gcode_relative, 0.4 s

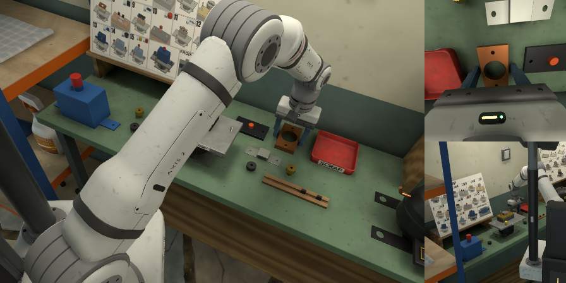R 530 426 14, 0 0 -100, -87 49 0, 70. Base. Camera 206 -188 648, 11 68 -72, 99 -8 8

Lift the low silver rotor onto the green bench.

G91 G1 X-2.7 Y0.0 Z44.0 A0.0 B0.0 C1.2 S69.8
